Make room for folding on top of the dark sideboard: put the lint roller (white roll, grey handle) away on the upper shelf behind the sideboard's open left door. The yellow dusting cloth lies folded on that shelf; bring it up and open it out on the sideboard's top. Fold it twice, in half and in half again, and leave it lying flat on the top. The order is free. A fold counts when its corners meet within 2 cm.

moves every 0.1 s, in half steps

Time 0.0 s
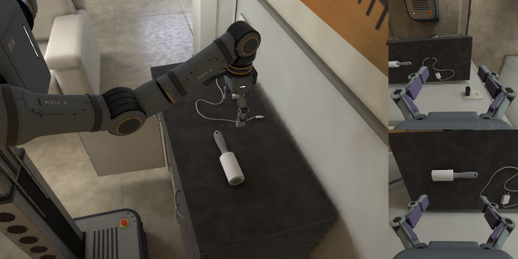C546 R523637398500600500479500598106e453607366 L454595507500600500479500598106e373527495

R497498497 L497498497
R512486476503504495500
R535466447510510484500
R553448417517514476500
R561438402518514472500
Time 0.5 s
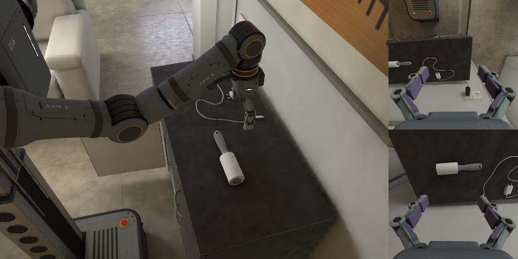C546 R529632389509599506485496599106e454609362 L454595507500600500479500598106e373527495

R560432398518514470500
R558428400517514467500
R549424401516512465500
R543418402512510464500
R533412401510508463500
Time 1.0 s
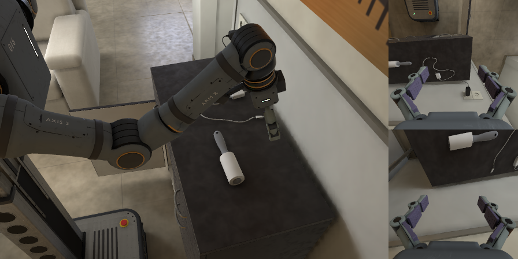C546 R541616368534593515491487599106e458613347 L454595507500600500479500598106e373528495

R526406403508506463500
R516402407506504460500
R507400411505502460500
R495396416503500459500
R484392421499498458500
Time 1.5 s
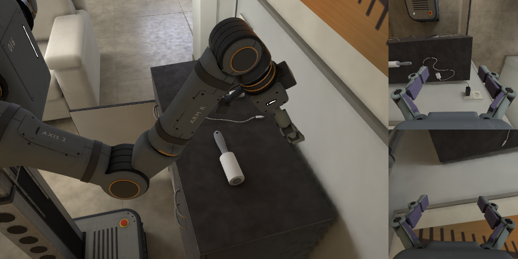C546 R543595349560578518489486598106e460614330 L454595507500600500479500598106e373528495

R471388430497496458500
R461388438495494457500
R451392450491490456500
R442398460489488458500
R449422474490490468500
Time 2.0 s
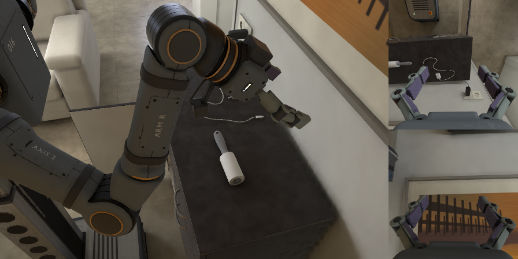C546 R534572338580557518480497598106e458613311 L454595507500600500479500598106e374528495

R467454485493494481500
hold
hold
hold
hold
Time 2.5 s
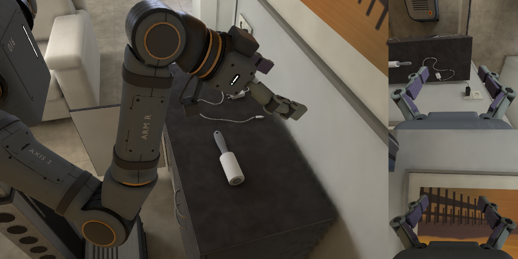C546 R531568337583553518479501598106e457611306 L454595507500600500479500598106e374527495

R497498497
hold
R495496497
R495496495
R495496495
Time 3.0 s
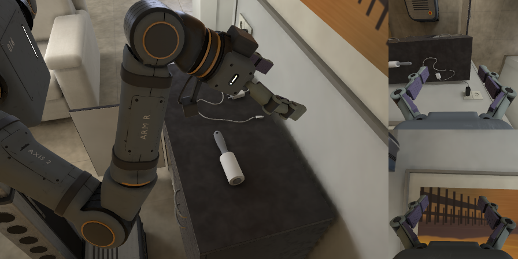C546 R531568337583553518479501598106e457611305 L454595507500600500479500598106e374527495

hold
hold
hold
R497502497 L496502499
R497512497e500514500 L496512499e505512497
R497526497e501528502 L497526497e505524497
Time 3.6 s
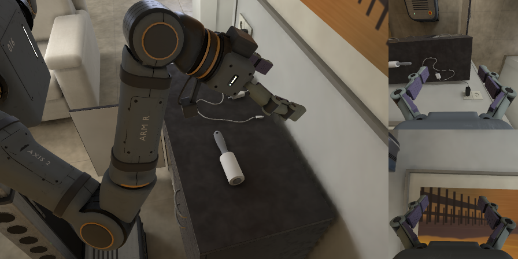C546 R531568337583553518479501598106e457612304 L454595507500600500479500598106e374528495

R499540498e501542502 L497540497e505538497
R499550498e498550499 L499550498e504546499
R499558498e495556497 L498556499e504552501
R497558497e495558497 L496558499e504552501
R497554497e498554499 L496554499e504550499
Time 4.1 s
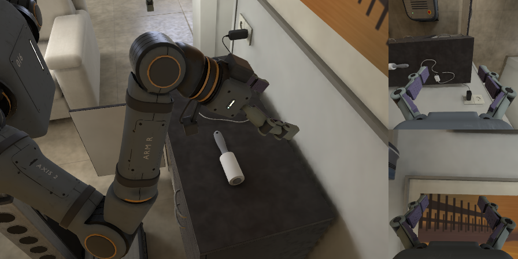C546 R531580337583553518479501598106e456622304 L454607507500600500479500598106e374538495

R496550499e499552502 L497550497e505548497
R498546499e503550505 L497546497e505546497
R499546498e503548505 L497544497e505544495
R499548498e501550502 L498548499e505546497
R497548497e501550502 L498548499e505546497
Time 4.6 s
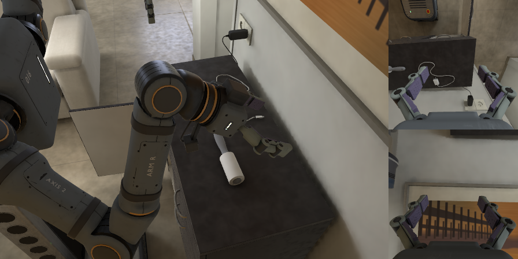C546 R531590337583553518479501598106e456633304 L454617507500600500479500598106e374549495

R497546497e501550502 L496548499e505546497
R497546497e503548503 L496544499e503546497
R499548498e501550502 L497546497e505548497
R498550499e501552502 L497550497e505548497
R498550499e501552504 L499550498e505548497
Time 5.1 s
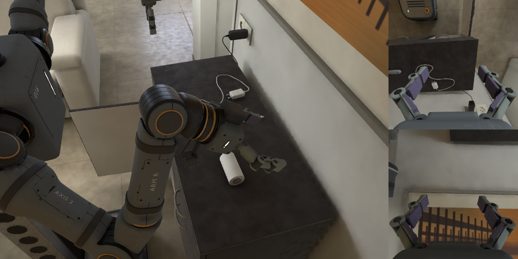C546 R531601337583553518479501598106e456643304 L454628507500600500479500598106e374560495

R498548499e501552502 L498550499e505548497
R497548497e501550502 L498548499e505548497
R497550497e501552502 L496548499e505548497
R497550497e501552502 L497548497e503550497
R499550498e501552502 L497548497e503550497
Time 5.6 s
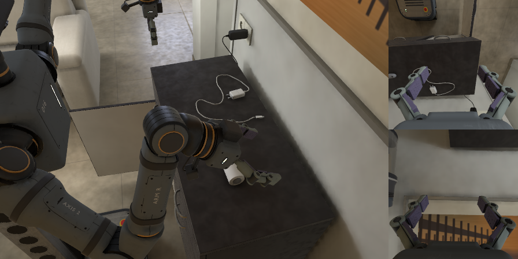C546 R531612337583553518479501598106e456654304 L454639507500600500479500598106e374571495

R499548498e501552502 L497550497e505548497
R498546499e503550505 L498548499e505546497
R498540499e506546508 L498540499e505542495
R498530499e510538509 L498528499e504534493
Re508524508 L496516499e503522495
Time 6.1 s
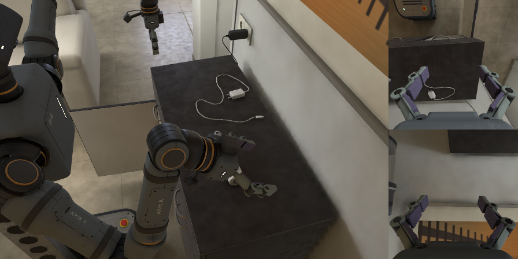C546 R531621337583553518478500598106e456664304 L454649507500600500479500598106e374581495

R497506497
hold
hold
hold
hold
hold
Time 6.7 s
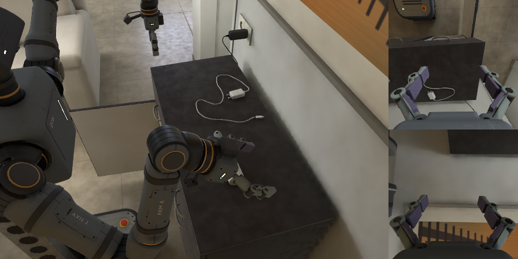C546 R531622337583553518479501598106e457665305 L454650507500600500479500598106e374582495

L501500498501498498500
L505504497503492497500
L511508497504486493500
L518512496505478489500
L524516494507472483500
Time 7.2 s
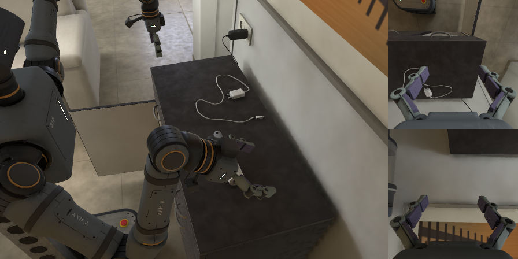C546 R531622337583553518479501598106e457665305 L456651507504600502471499596106e374582495

L531520492506464477500
L540522488503460472500
L548522482501454467500
L556520476498450462500
L563518465491448454500
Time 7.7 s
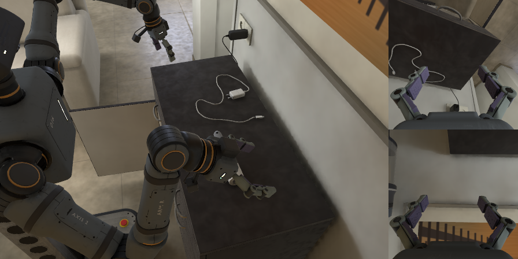C546 R531622337583553518479501598106e457665305 L465656504521597508445505583106e373585497

L571512457487448449500
L582504447479452440500
L595494438472460433500
L604482426470476426500
L605472418472496426500
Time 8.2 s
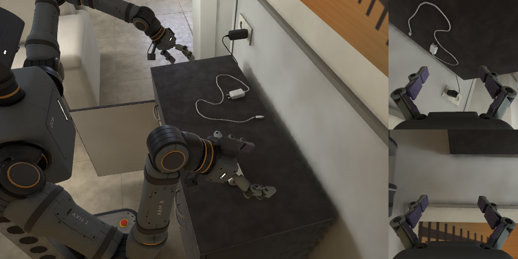C546 R531622337583553518479501598106e457665305 L486657492561579506433548557106e373587498

L594468411479520432500
L578470403487542441500
L557478395497560449500
L535488391507574456500
L516500394522584463500
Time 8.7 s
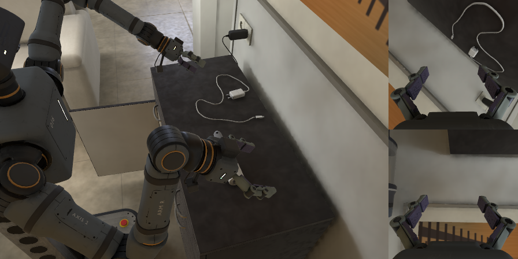C546 R531622337583553518479501598106e457666305 L500652471583550476478569569106e381584496

L497514404538594467500
L485522424556600467500
L478528451569600467500
L477528477574594464500
L480528497569582467500
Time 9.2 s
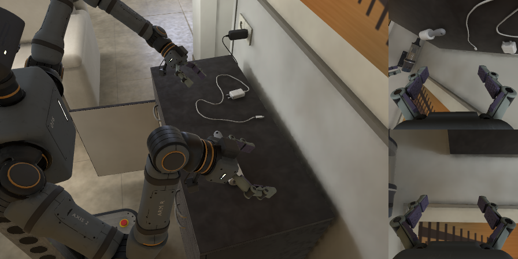C546 R531622336583553518479501598106e457665305 L498657459566550444548530583106e393581492

L484522506559566472500
L489516510545550479500
L492510508533534486500
L494506507519520491500
L495502503
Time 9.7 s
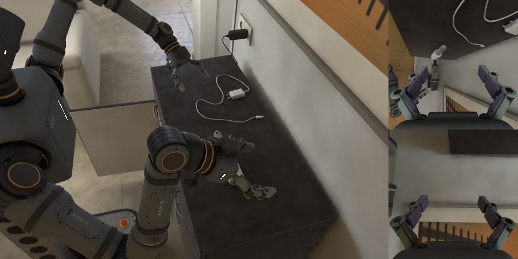C546 R531622337583553518479501598106e457665305 L496661461555559440573500568106e398580489

hold
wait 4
L494496498
hold
hold
hold
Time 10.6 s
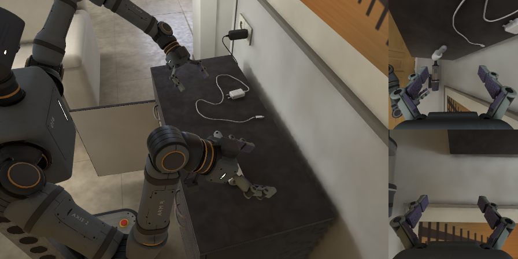C546 R531622337583553518479501598106e457665305 L496660461555559440574500568106e397580489

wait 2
L498496499
L498496501501500498500
L499494504500500494500
L500494506501500488500
L502492509502500484500
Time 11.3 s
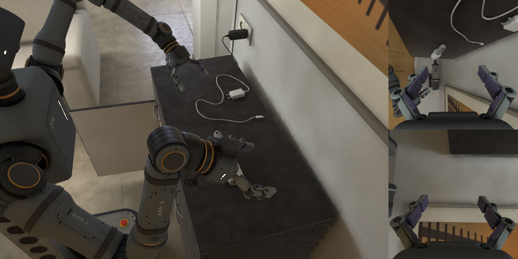C546 R531622337583553518479500598106e457665305 L496660461557556440574497568106e397581490

L501492511503500482500
L501492513504500478500
L502490515502498476500
L504490518503498472500
L501490519506496470500
